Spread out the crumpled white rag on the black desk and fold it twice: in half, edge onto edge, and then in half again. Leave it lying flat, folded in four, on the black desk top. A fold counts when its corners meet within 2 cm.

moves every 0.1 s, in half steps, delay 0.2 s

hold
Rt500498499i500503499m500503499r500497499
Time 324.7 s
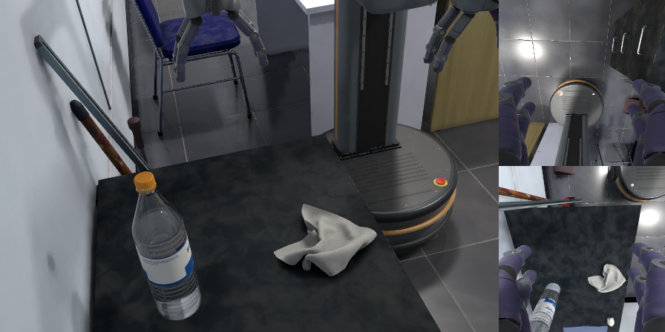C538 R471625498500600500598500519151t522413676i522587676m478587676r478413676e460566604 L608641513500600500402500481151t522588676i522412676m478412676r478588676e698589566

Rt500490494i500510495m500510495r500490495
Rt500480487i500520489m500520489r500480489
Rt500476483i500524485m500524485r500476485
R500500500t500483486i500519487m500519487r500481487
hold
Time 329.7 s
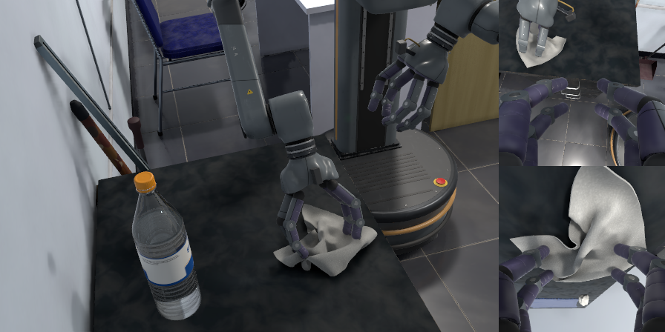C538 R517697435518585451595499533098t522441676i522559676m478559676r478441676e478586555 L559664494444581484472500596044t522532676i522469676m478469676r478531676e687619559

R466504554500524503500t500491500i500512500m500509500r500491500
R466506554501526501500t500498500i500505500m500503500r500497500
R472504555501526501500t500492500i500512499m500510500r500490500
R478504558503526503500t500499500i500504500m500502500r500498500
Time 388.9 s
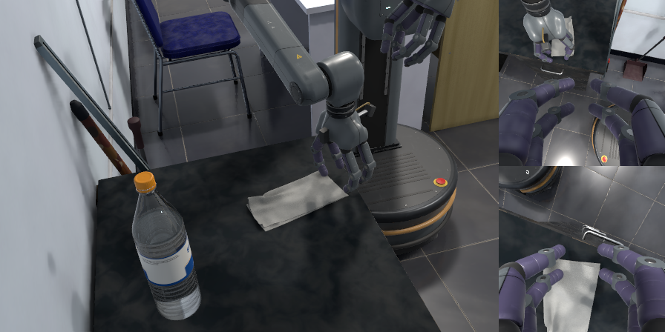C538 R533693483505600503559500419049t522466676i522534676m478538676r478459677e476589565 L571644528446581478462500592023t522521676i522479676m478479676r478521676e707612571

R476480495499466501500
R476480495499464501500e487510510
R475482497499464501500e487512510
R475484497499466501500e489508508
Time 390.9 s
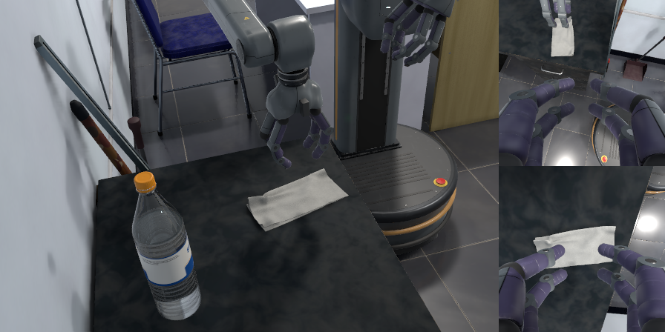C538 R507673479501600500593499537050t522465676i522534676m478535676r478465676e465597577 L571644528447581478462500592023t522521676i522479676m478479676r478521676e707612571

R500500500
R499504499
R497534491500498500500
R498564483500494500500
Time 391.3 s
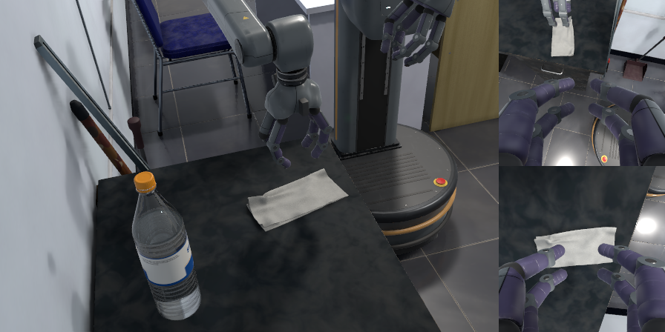C538 R507673479500600500593500537050t522465676i522534676m478535676r478465676e465596576 L571644528447581478462500592023t522521676i522479676m478479676r478521676e707612571

R498578480499494501500
R496572482499494501500
R497544491
R500514497
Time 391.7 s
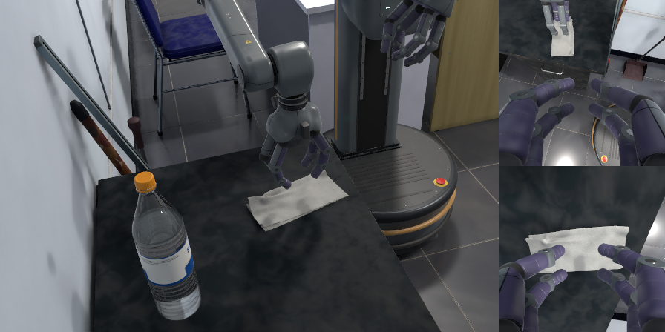C538 R506688475500600501591500541050t522465676i522534676m478535676r478465676e468598571 L571644528447582478462500592023t522521676i522479676m478479676r478521676e707612571

hold
hold
hold
hold
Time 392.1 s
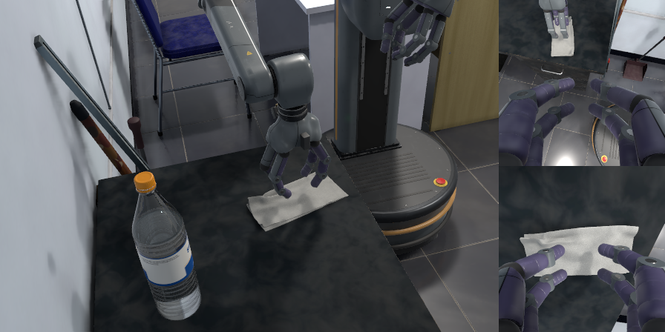C538 R506690475500600500591500541050t522465676i522534676m478535676r478465676e468598571 L571644528447581478462500592023t522521676i522479676m478479676r478521676e707612571

R500512500
R500524500
R499530501
R500530500e497514497
R501530501
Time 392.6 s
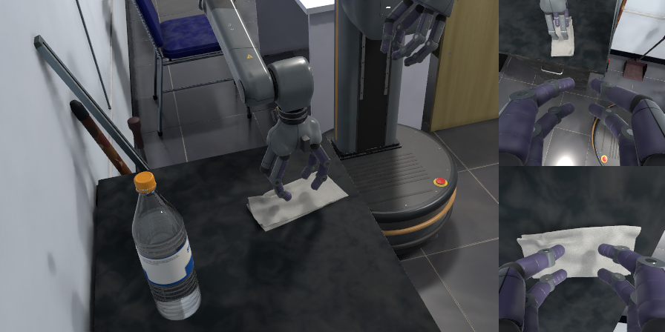C538 R506694475500600500591500541050t522465676i522534676m478535676r478465676e469599570 L571644528447581478462500592023t522521676i522479676m478479676r478521676e707612571

R500526500
R500516500
hold
hold
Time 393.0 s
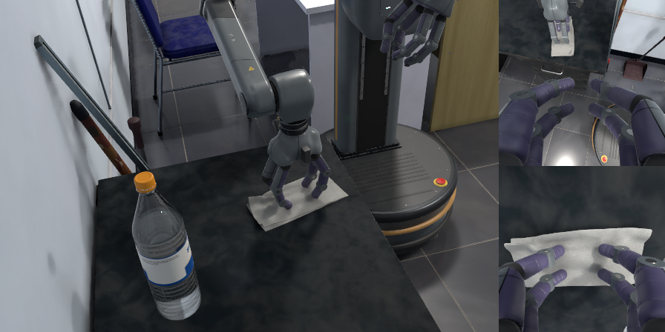C538 R506699475500600500591500541050t522465676i522534676m478535676r478465676e469601569 L571644528447581478462500592023t522521676i522479676m478479676r478521676e707612571

hold
R499506501500500500500t500505500i500495500m500495500r500506500
hold
Rt500505500i500495500m500495500
Rt500505500i500495500m500495500r500506500
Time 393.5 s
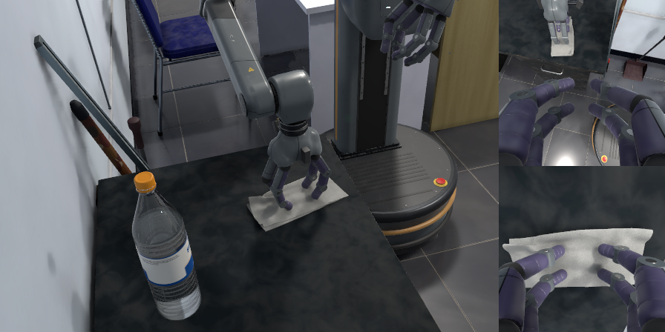C538 R506699475500600500591500541045t522468676i522532676m478533676r478468676e468601569 L571644528446581478462500592023t522521676i522479676m478479676r478521676e707612571

Rt500505500i500495500m500495500r500505500
Rt500505500m500495500r500505500
Rt500505500i500496500m500495500r500505500
Rt500505500i500496500m500495500r500505500
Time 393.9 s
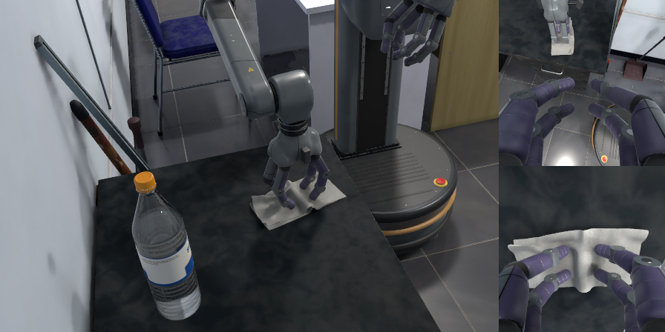C538 R506699475500600500591500541034t522474676i522527676m478527676r478474676e468601569 L571644528447581477462500592023t522521676i522479676m478479676r478521676e707612571

Rt500505500i500496500m500495500r500505500
Rt500505500i500496500m500495500r500505500
Rt500505500i500496500m500495500r500505500
Rt500505500i500496500m500495500r500505500
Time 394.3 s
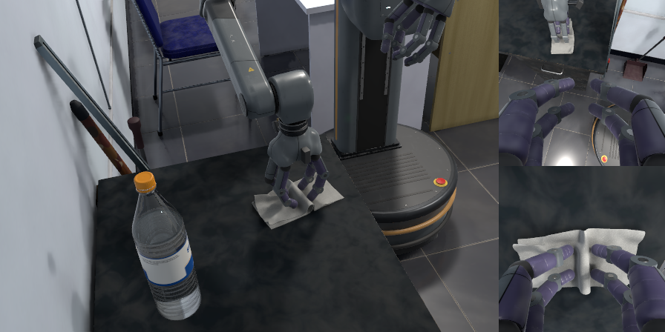C538 R506699475500600500591500541023t522480676i522522675m478522676r478480676e468601569 L571644528447581477462500592023t522521676i522479676m478479676r478521676e707612571

Rt500505500i500496500m500495500r500505500
Rt500504500i500496500m500495500r500505500
Rt500504500i500496500m500495500r500505500
Rt500504500i500496500m500495500r500505500
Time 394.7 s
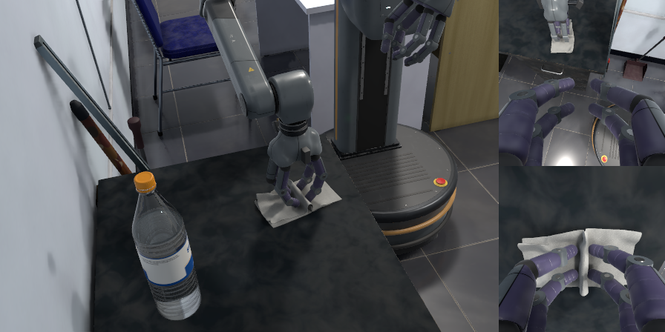C538 R506699475500600500591500541012t522486676i522518675m478516676r478485676e468601569 L571644528447581477462500592023t522521676i522479676m478479676r478521676e707612571

Rt500504500i500496500m500495500r500505500
Rt500504500i500496500m500495500r500505500
Rt500504500i500496500m500495500r500505500
Rt500505500i500496500m500494499r500506499
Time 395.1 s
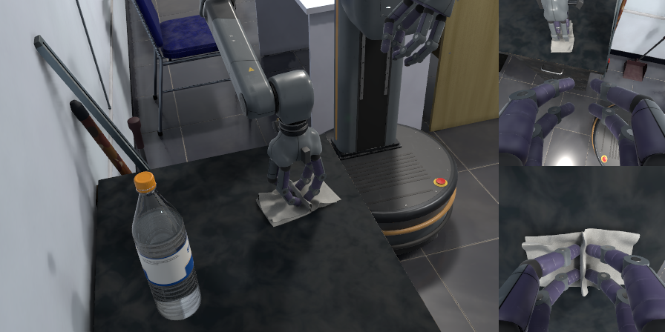C538 R506699475500600500591500541004t522491676i522514676m478512676r478490676e468601569 L571644528447581477462500592023t522521676i522479676m478479676r478521676e707612571

Rt500505500i500495500m500499499r500502499
Rt500506500i500494500
Rt500507496i500490496m500489495r500511495
Rt500520489i500471485m500470485r500529485
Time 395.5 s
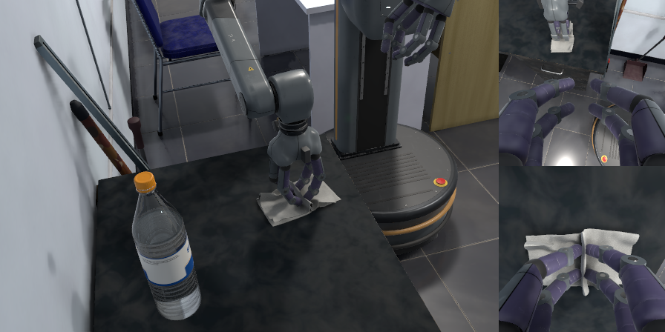C538 R506699475500600500591500541001t522493677i522513677m478512677r478491677e468601569 L571644528447581477462500592023t522521676i522479676m478479676r478521676e707612571

Rt500531480i500456472m500456472r500544472
Rt500535477i500452467m500451467r500548466
Ri500453468
hold
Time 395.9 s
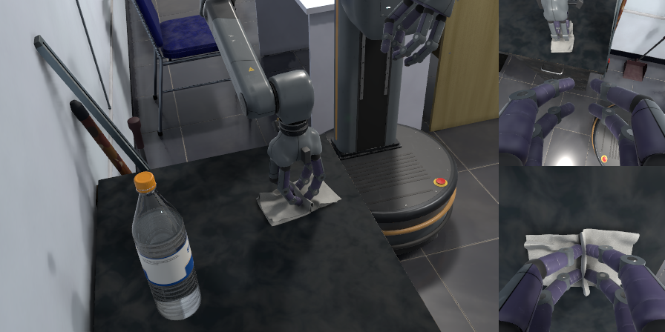C538 R506699475500600500591500541000t522494676i522512676m478511676r478493676e469601569 L571644528447581477462500592023t522521676i522479676m478479676r478521676e707612571

R500494503
R503472506
R507454510
R511448514
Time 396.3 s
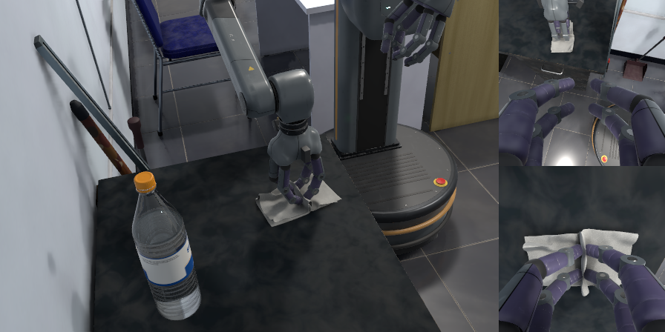C538 R506697475500600500591500541000t522494676i522512676m478510676r478493676e468600570 L571644528447581478462500592023t522521676i522479676m478479676r478521676e707612571

R514448517
R515450522
R519450529
R523452536
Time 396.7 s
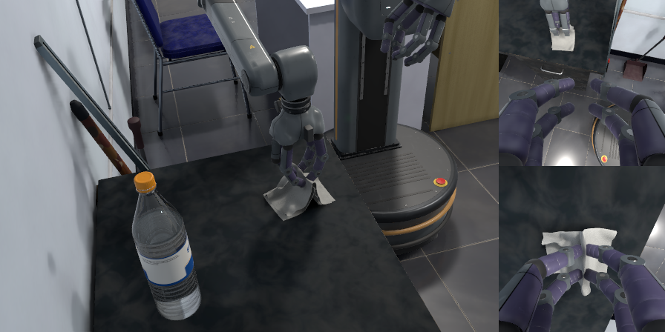C538 R509685479500600499591500541000t522494676i522512676m478510676r478493676e466598574 L571644528446581478462500592023t522521676i522479676m478479676r478521676e707612571

R526450539e485504522
R529450539
R521464530
R510484516
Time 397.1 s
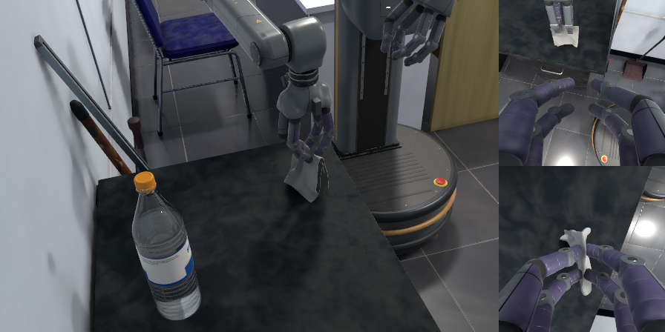C538 R515674487500600499591500541000t522494676i522512676m478510676r478493676e463599580 L571644528446581478462500592023t522521676i522479676m478479676r478521676e707612571

R503496503
hold
hold
hold
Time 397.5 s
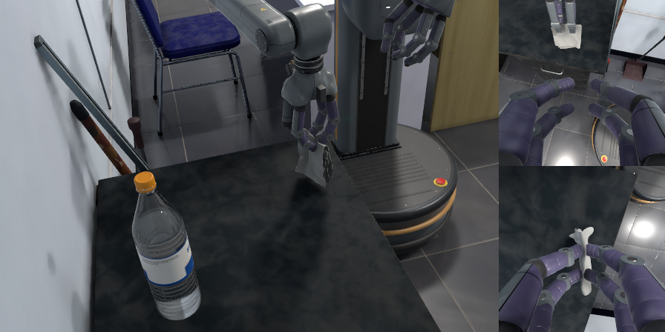C538 R516672489500600500591500541000t522494676i522512676m478510676r478493676e462598581 L571644528447581478462500592023t522521676i522479676m478479676r478521676e707612571

hold
hold
hold
hold
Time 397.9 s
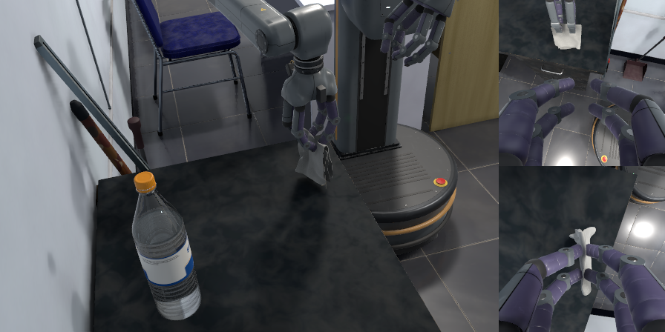C538 R516672489500600500591500541000t522494676i522512676m478510676r478493676e462598581 L571644528447581478462500592023t522521676i522479676m478479676r478521676e707612571

hold
hold
hold
hold
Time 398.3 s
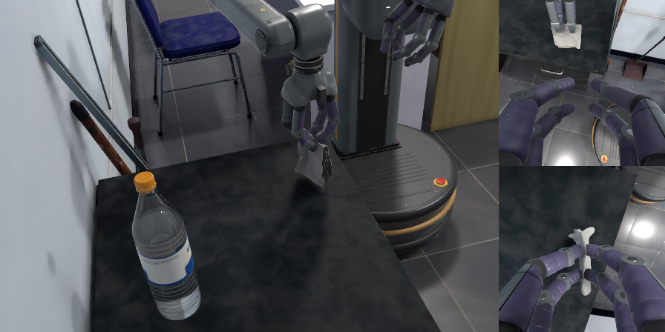C538 R516672489500600500591500541000t522494676i522512676m478510676r478493676e462598581 L571644528447581478462500592023t522521676i522479676m478479676r478521676e707612571

hold
hold
hold
hold
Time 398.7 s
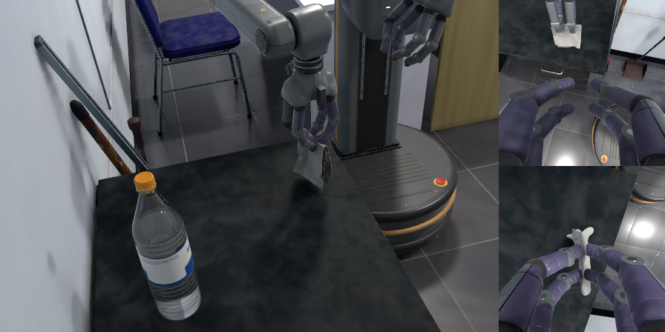C538 R516672489500600500591500541000t522494676i522512676m478510676r478493676e462598581 L571644528447581478462500592023t522521676i522479676m478479676r478521676e707612571

hold
hold
hold
hold
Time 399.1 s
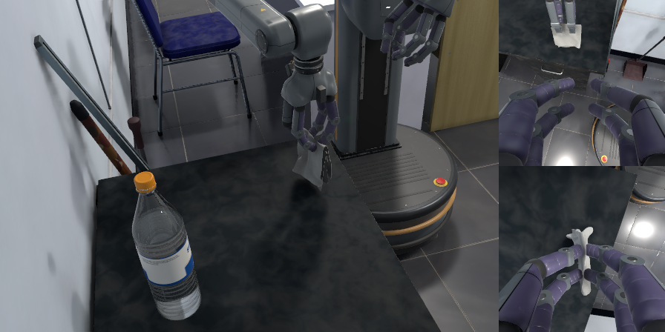C538 R516672489500600500591500541000t522494676i522512676m478510676r478493676e462598581 L571644528447581478462500592023t522521676i522479676m478479676r478521676e707612571

hold
hold
hold
R496504498506500486500
R490508496512500475500
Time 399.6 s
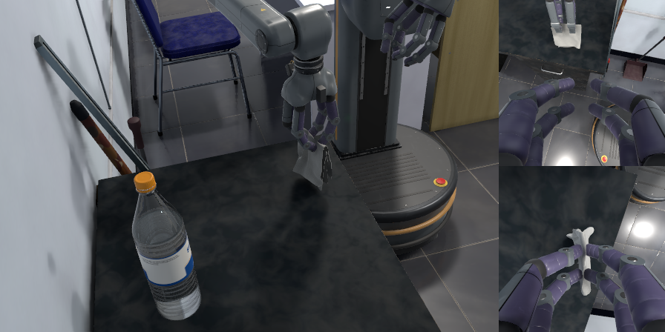C538 R516672489500600500591500541000t522494676i522512676m478510676r478493676e462598581 L571644528447581478462500592023t522521676i522479676m478479676r478521676e707612571

R486510494513500471500
R487510495515500469500
R490510496515500469500
R489512494513500471500
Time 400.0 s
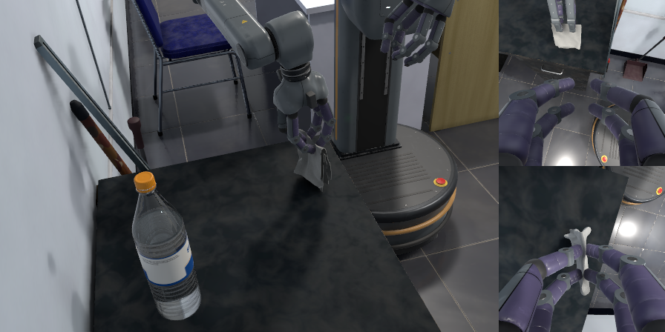C538 R514674489515599507590484540000t522494676i522512676m478510676r478493676e461602581 L571644528447581478462500592023t522521676i522479676m478479676r478521676e707612571

R482516493513500471500
R476522490512500472500
R471528487509500478500
R468532484507500482500
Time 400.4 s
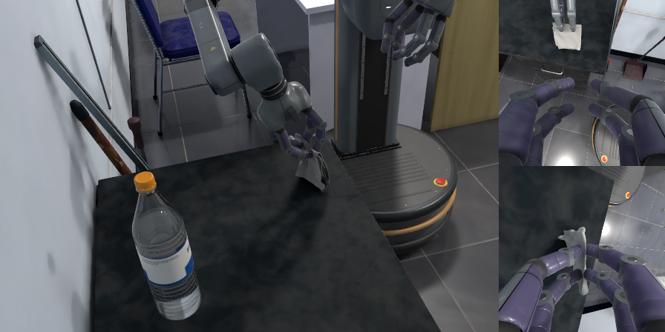C538 R512677487540590518582456537000t522494676i522512676m478510676r478493676e461607578 L571644528447581477462500592023t522521676i522479676m478479676r478521676e707612571

R464536482507500485500
R461538482506500486500
R458536482504500490500m500451466
R457534481503502494500e520502469
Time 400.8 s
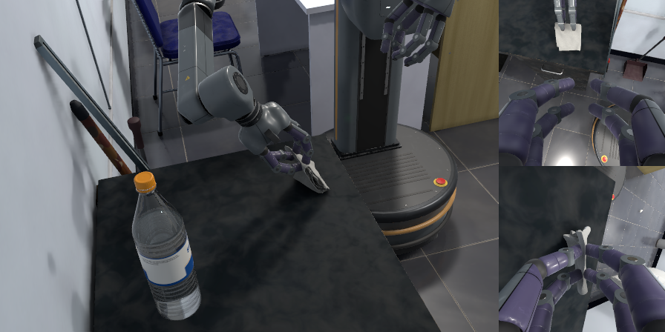C538 R505683484551583523576444534000t522494676i522512676m478511677r478493676e464608573 L571644528447581477462500592023t522521676i522479676m478479676r478521676e707612571

R459528481e522496471
R459524481e523496469
R457524481e525498471
R461522482t501533479i500454469m500452467r500546468e523504469
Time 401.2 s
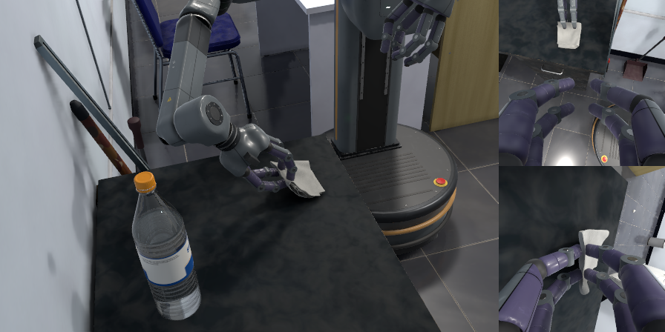C538 R495691480556579525572439532000t522494676i522512676m478511677r478493676e470608564 L571644528447581477462500592023t522521676i522479676m478479676r478521676e707612571

R476514490499500501500t501522486i500466479m500464478r500533479e513504485
Rt501498496i500492494m500492493r500504494e503500497
Rt500482500i500512500m500513499r500483500
Rt500479501i500516501m500517500r500480501
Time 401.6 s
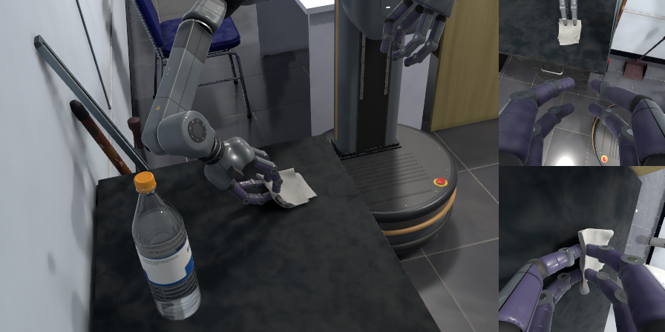C538 R488695477555579525573439532000t522494676i522512676m478511677r478493676e473609560 L571644528447582478462500592023t522521676i522479676m478479676r478521676e707612571

Rt500482501i500518502m500519501r500479502
Rt500494501i500508501m500508501r500491501
Ri500502500r500498500
Rt500501500i500498500m500498500r500503500
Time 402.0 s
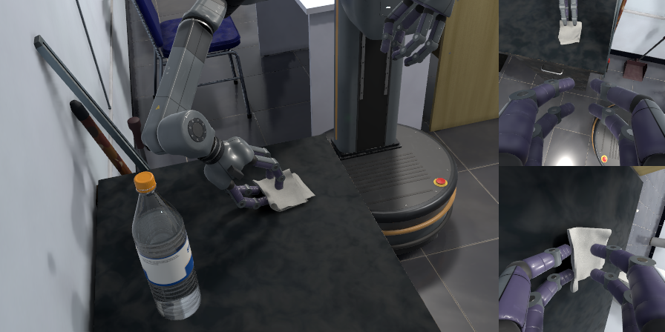C538 R488695477555580525573440533035t522472676i522527676m478527676r478473676e473609560 L571644528447581478462500592023t522521676i522479676m478479676r478521676e707612571

Rt500507498i500488497m500489497r500512497
Rt500512496i500482495m500483495r500518495
Rt500508498i500489497m500489497r500511497
Ri500497500m500496500r500503500
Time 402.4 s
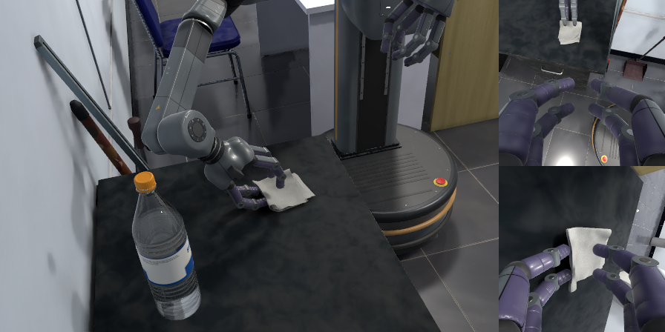C538 R488694477555580525573440533025t522476675i522521674m478522674r478479675e473609560 L571644528447581478462500592023t522521676i522479676m478479676r478521676e707612571

Rm500502502
R499496499t500498501i500503502m500504502r500496502
R485480493t500498502i500503502
R472464488m500503501r500497501
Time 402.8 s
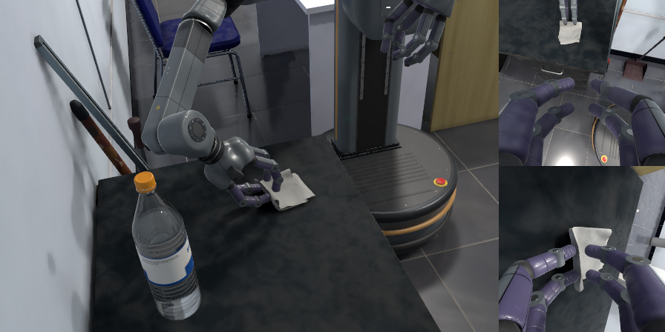C538 R488694477555580525573440533013t522482674i522514674m478516674r478485674e473609560 L571644528447581478462500592023t522521676i522479676m478479676r478521676e707612571

R471458487t500495501i500507501m500507501r500493501
R476462492499500501500t500487501i500516502m500515502r500485502
R491468505496500510500t500482500i500521501m500520501r500480501
R505474517492500521500t500486500i500517500r500483500
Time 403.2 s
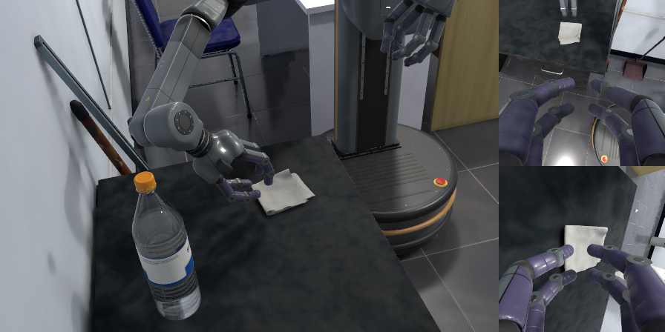C538 R483687475555580524573440533023t522477676i522520675m478521675r478480675e474609559 L571644528447581478462500592023t522521676i522479676m478479676r478521676e707612571

R514476523491500525500m500509500r500490500e463468560
R519476526488500525500e458484566
R521478527487498527500e459494564
R523478530488498528500e463506560
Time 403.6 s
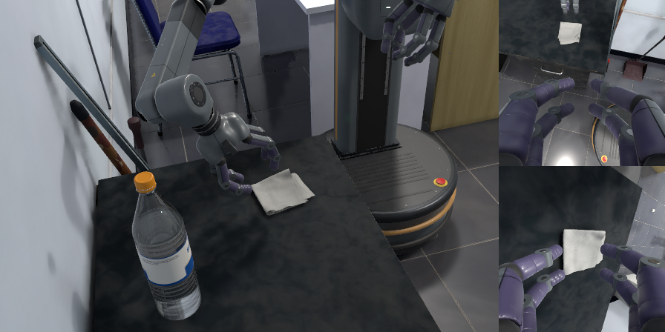C538 R484681479540590518582456536059t522461676i522539676m478539676r478461676e467602571 L571644528446581478462500592023t522521676i522479676m478479676r478521676e707612571

R526476530487500529500e468514553
R528476532488500531500e474516548
R526476533488500531500e479512539
R525478534488500531500
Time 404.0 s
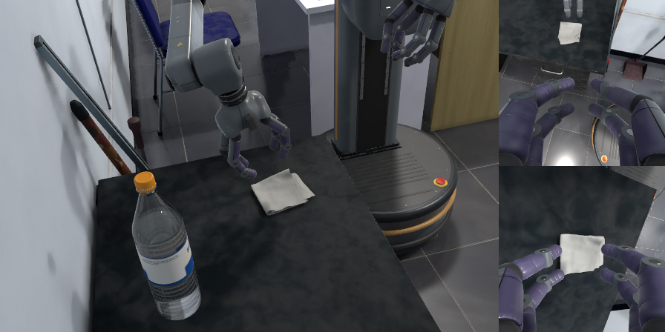C538 R489676485518598507589480540059t522461676i522539676m478539676r478460676e459604584 L571644528446581478462500592023t522521676i522479676m478479676r478521676e707612571

R522480529490500527500
R512488516
R503498506501498504500
hold
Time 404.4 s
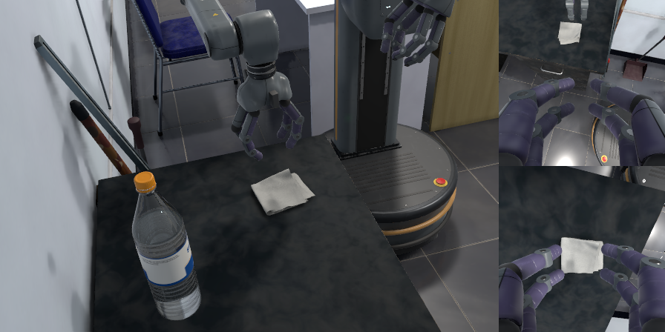C538 R493672490500600499591500541059t522461676i522539676m478539676r478460676e456607590 L571644528446581478462500592023t522521676i522479676m478479676r478521676e707612571

hold
R503514486504502502500t500494500i500506500m500506500r500494500e519460479
R511532471507502502500t500486500i500514500m500515500r500486500e539426457
R516542462508502503500t500478500i500522500m500522500r500479500e554422440
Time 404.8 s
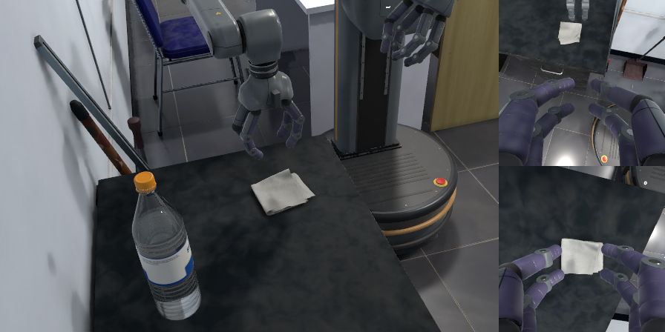C538 R493674489499600501591500541062t522459676i522541676m478540676r478459676e458602588 L571644528447581477462500592023t522521676i522479676m478479676r478521676e707612571

R516546457510502504500t500480500i500520500m500520500r500480500e562438429
R515550455510502504500t500488500i500513500e562466424
R517552454508502503500
R514542462506502503500
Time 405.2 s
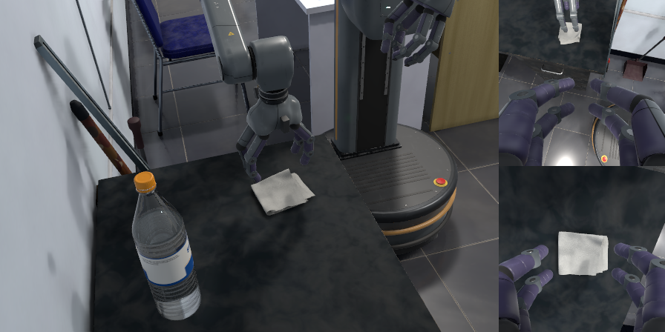C538 R496684480496599510592500539108t522436676i522563676m478563676r478437676e471589572 L571644528447581477462500592023t522521676i522479676m478479676r478521676e707612571

R506522480
hold
hold
hold
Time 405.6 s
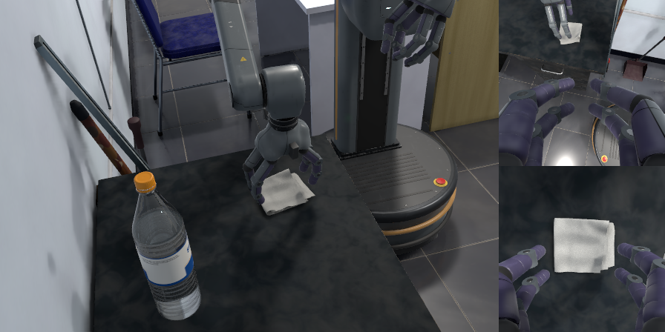C538 R498690475495599513592500539111t522435676i522565676m478565676r478435676e477590564 L571644528447581478462500592023t522521676i522479676m478479676r478521676e707612571

R501500499
hold
hold
hold
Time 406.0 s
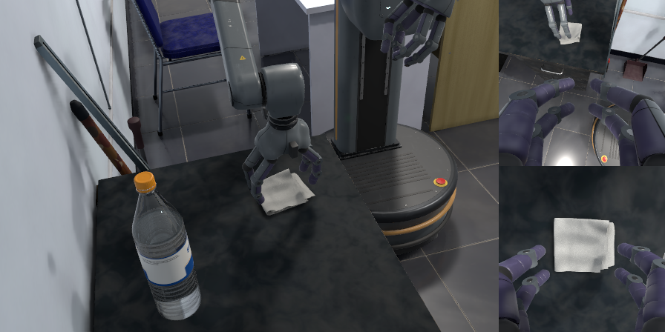C538 R498690475495599513592500539111t522435676i522565676m478565676r478435676e477590564 L571644528447581478462500592023t522521676i522479676m478479676r478521676e707612571

R500498503
hold
hold
R500500500
hold
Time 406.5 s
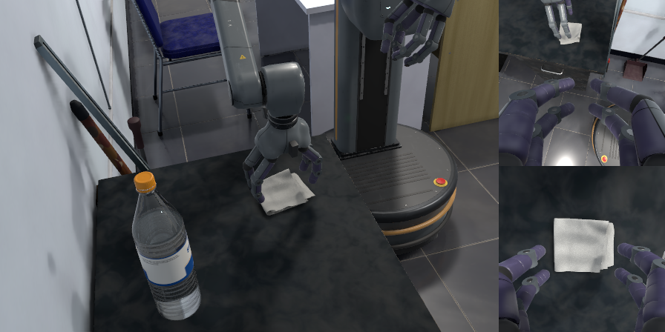C538 R498690475495599512592500539111t522435676i522565676m478565676r478435676e477589565 L571644528447581478462500592023t522521676i522479676m478479676r478521676e707612571

R500502500
R500516500
R499534501
R499542501
R499540501
